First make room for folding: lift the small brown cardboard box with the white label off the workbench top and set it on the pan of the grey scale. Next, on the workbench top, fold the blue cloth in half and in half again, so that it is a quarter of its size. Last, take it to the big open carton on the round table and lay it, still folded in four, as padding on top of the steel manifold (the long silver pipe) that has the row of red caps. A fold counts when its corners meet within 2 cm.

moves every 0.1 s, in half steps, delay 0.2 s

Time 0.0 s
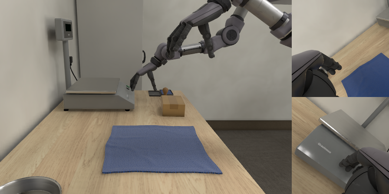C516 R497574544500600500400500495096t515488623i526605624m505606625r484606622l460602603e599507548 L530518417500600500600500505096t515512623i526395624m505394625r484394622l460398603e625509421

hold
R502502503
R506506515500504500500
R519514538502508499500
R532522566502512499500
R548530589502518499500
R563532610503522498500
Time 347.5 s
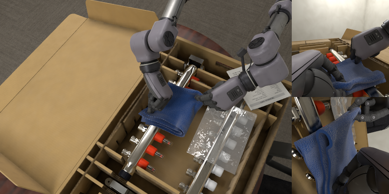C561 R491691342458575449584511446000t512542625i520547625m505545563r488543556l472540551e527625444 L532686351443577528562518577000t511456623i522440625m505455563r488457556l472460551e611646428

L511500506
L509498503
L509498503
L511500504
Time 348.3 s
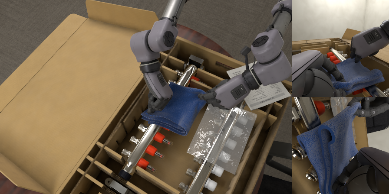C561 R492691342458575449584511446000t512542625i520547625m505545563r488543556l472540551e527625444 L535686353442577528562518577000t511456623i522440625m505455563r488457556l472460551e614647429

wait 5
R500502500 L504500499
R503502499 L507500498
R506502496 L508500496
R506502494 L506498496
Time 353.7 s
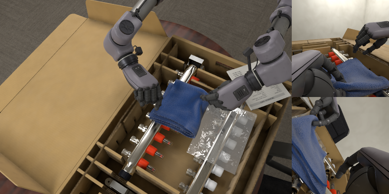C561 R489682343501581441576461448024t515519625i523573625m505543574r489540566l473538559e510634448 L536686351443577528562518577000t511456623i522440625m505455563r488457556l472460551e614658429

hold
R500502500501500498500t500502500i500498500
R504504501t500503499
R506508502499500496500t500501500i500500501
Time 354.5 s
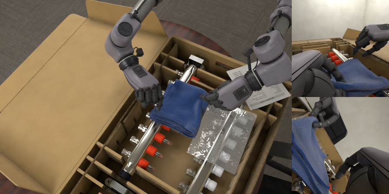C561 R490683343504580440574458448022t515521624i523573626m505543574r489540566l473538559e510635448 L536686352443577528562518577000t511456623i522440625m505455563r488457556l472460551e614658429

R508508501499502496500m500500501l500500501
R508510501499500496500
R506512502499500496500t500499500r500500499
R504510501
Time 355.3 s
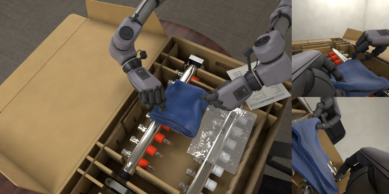C561 R493687344507579440572454448020t515522624i523571626m505544575r489540566l473538560e510635449 L536686352443577528562518577000t511456623i522440625m505455563r488457556l472460551e614658429

R500512500
R502512501
R502512501
R502512501
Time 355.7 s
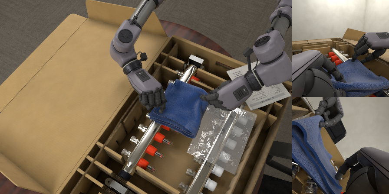C561 R493690343507579440572454448021t515522624i523571626m505544575r489540566l473538560e509634448 L536686351443577528562518577000t511456623i522440625m505455563r488457556l472460551e614658429

hold
hold
hold
Rt500501500i500498500
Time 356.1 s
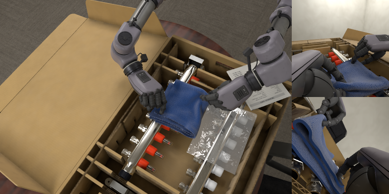C561 R493691344507579439572454448021t515522624i523571626m505544575r489540566l473538560e509633447 L536686352443577528562518577000t511456623i522440625m505455563r488457556l472460551e614658429

Rt500504500i500495500
Rt500505500i499494500
Rt500505500i499493500
Rt500504500i499493499
Rt500504500i499492499
Rt500504500i499492499
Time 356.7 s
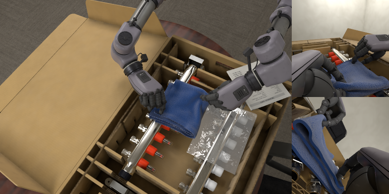C561 R493691343507579439571454448014t515526624i522568626m505544575r489540566l473538560e509633447 L536686351443577528562518577000t511456623i522440625m505455563r488457556l472460551e614658429

Rt500504500i500497499
Rt500504500i500499499
Rt500504500
Rt500504500
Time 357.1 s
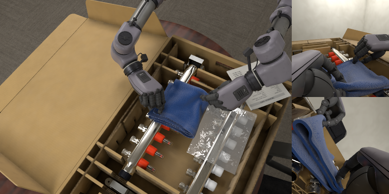C561 R493691343507579439571454448008t515531624i522563626m505544575r489540566l473538560e509633447 L536686351443577528562518577000t511456623i522440625m505455563r488457556l472460551e614658429

Rt500504500i500499500
Rt500504500
Rt500504500
Rt500504500
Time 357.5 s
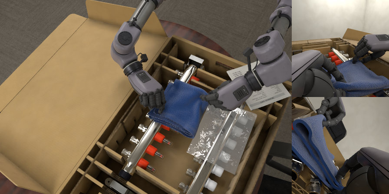C561 R493691343507579439571454448004t515535624i522565626m505544575r489540566l473538560e509633447 L536686351443577528562518577000t511456623i522440625m505455563r488457556l472460551e614658429

Rt500504500
Rt500504500
Rt500506500
Rt500506500
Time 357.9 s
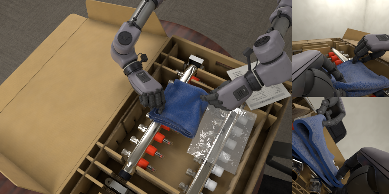C561 R493691343507579439571454448000t515540625i522565626m505544575r489540566l473538560e509633447 L536686351443577528562518577000t511456623i522440625m505455563r488457556l472460551e614658429

hold
Rt500504499i499494499m500500499
Rt501508497i499489498m500500498r500500499l500500498
Rt501512495i499485496m500500497r500500497
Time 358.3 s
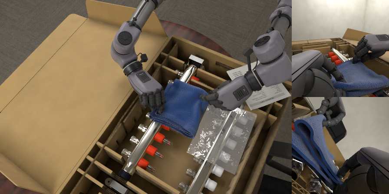C561 R493691343507579439571454448000t515544625i522566626m505544575r489540566l473538560e509633447 L536686351443577528562518577000t511456623i522440625m505455563r488457556l472460551e614658429

Rt502512495i499484495m500500497l500500497
Rt502511496m500500497r500500497
Rm500500497r500500497l500500498
R499502502m500500497l500500498
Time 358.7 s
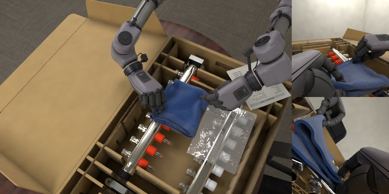C561 R493691343507579439571454448000t514547624i522564626m505544571r489540563l473538557e509633447 L536686351443577528562518577000t511456623i522440625m505455563r488457556l472460551e614658429

Rm500500497r500500497l500500498
R499500502m500500497r500501497l500500498
Rm500500497l500501498
R500500500m500500497r500501498l500501498
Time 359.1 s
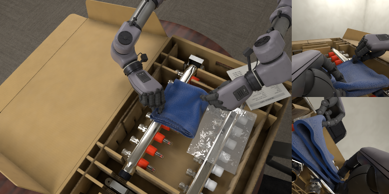C561 R493691343507579439571454448000t514547624i522564626m505544568r489540560l473538555e509633447 L536686351443577528562518577000t511456623i522440625m505455563r488457556l472460551e614658429

R500500500m500500497r500501498l500501498
Rm500501498l500501498
R499500502m500501498r500501499
Rr500501499l500501499
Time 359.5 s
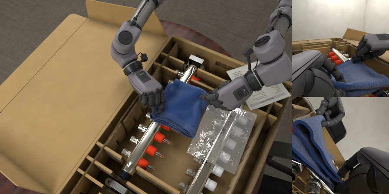C561 R493691343507579440571454448000t514547624i522564626m505544564r488542557l473539552e509633447 L536686351443577528562518577000t511456623i522440625m505455563r488457556l472460551e614658429

Rl500501499
hold
R500500500
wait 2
R500494500
R500486500
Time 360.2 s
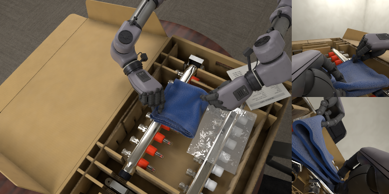C561 R493690344507579440571454448000t514547624i522563626m505545562r488543556l472540551e509633448 L536686351443577528562518577000t511456623i522440625m505455563r488457556l472460551e614658429

R500482500499500502500
R503482499497498503500
R503482497496498505500
R504482495494500506500
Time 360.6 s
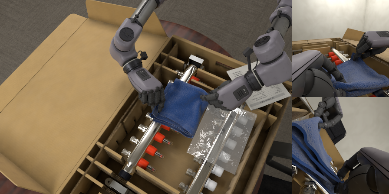C561 R493688344506579439572454448000t514547624i522563626m505545562r488543556l472540551e510635449 L536686352443577528562518577000t511456623i522440625m505455563r488457556l472460551e614658429

R506482496494500506500
R506484496496498507500
R504482495496498507500
R504484495496500507500
